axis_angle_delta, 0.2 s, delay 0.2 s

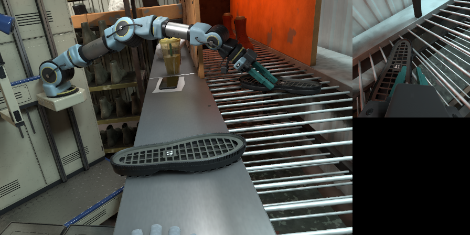R 529 -968 744, 30 -68 -66, -95 -13 -30, 26. Camera -336 -1378 1046, 64 66 -40, 68 -72 -11

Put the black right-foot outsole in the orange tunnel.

position: -3.5 0.3 4.0; rotation: -0.19 0.51 0.84 4.0
